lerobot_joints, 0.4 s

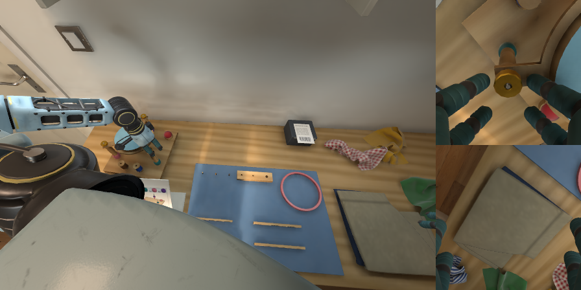R joints 57 95 -60 113 91 -86 -41, 377 -440 282, 0 0 -100, 50 87 1, 112, tips 19 -66 131, 19 66 131, -19 66 131, -19 -66 131. L joints 65 105 -100 122 75 -53 -85, 296 437 140, 9 -2 -100, 29 96 1, 33, tips 19 24 131, 19 -25 131, -19 -24 131, -19 24 131. Torso joints 805. Base. Head 29 57. Camera 112 33 711, 47 26 -84, 48 -88 0
{"right_j1.pos": 57.1, "right_j2.pos": 94.7, "right_j3.pos": -60.4, "right_j4.pos": 112.9, "right_j5.pos": 91.2, "right_j6.pos": -85.7, "right_j7.pos": -41.4, "right_grip.pos": 100, "right_thumb_x.pos": 18.6, "right_thumb_y.pos": -65.9, "right_thumb_z.pos": 131.1, "right_index_x.pos": 18.6, "right_index_y.pos": 65.7, "right_index_z.pos": 131.2, "right_middle_x.pos": -18.6, "right_middle_y.pos": 65.7, "right_middle_z.pos": 131.2, "right_ring_x.pos": -18.6, "right_ring_y.pos": -65.7, "right_ring_z.pos": 131.2, "left_j1.pos": 64.8, "left_j2.pos": 104.7, "left_j3.pos": -99.8, "left_j4.pos": 122.5, "left_j5.pos": 74.7, "left_j6.pos": -52.9, "left_j7.pos": -84.9, "left_grip.pos": 30, "left_thumb_x.pos": 18.6, "left_thumb_y.pos": 24.4, "left_thumb_z.pos": 130.8, "left_index_x.pos": 18.6, "left_index_y.pos": -24.9, "left_index_z.pos": 131.1, "left_middle_x.pos": -18.6, "left_middle_y.pos": -24.2, "left_middle_z.pos": 131.1, "left_ring_x.pos": -18.6, "left_ring_y.pos": 24.3, "left_ring_z.pos": 131.3, "t1.pos": 804.6, "forward.pos": 0.0, "left.pos": 0.0, "turn_left.pos": 0.0, "pan.pos": 28.6, "tilt.pos": 57.3}

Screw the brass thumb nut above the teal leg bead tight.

{"right_j1.pos": 57.1, "right_j2.pos": 94.7, "right_j3.pos": -60.3, "right_j4.pos": 112.8, "right_j5.pos": 91.2, "right_j6.pos": -85.8, "right_j7.pos": -41.4, "right_grip.pos": 100, "right_thumb_x.pos": 18.6, "right_thumb_y.pos": -65.8, "right_thumb_z.pos": 131.2, "right_index_x.pos": 18.6, "right_index_y.pos": 65.7, "right_index_z.pos": 131.2, "right_middle_x.pos": -18.6, "right_middle_y.pos": 65.7, "right_middle_z.pos": 131.2, "right_ring_x.pos": -18.6, "right_ring_y.pos": -65.7, "right_ring_z.pos": 131.2, "left_j1.pos": 64.7, "left_j2.pos": 104.3, "left_j3.pos": -100.1, "left_j4.pos": 122.2, "left_j5.pos": 74.8, "left_j6.pos": -52.5, "left_j7.pos": -85.1, "left_grip.pos": 24, "left_thumb_x.pos": 18.7, "left_thumb_y.pos": 20.4, "left_thumb_z.pos": 130.8, "left_index_x.pos": 18.6, "left_index_y.pos": -20.0, "left_index_z.pos": 131.1, "left_middle_x.pos": -18.6, "left_middle_y.pos": -19.2, "left_middle_z.pos": 131.1, "left_ring_x.pos": -18.6, "left_ring_y.pos": 18.3, "left_ring_z.pos": 131.3, "t1.pos": 804.5, "forward.pos": 0.1, "left.pos": -0.1, "turn_left.pos": 0.0, "pan.pos": 28.6, "tilt.pos": 57.2}
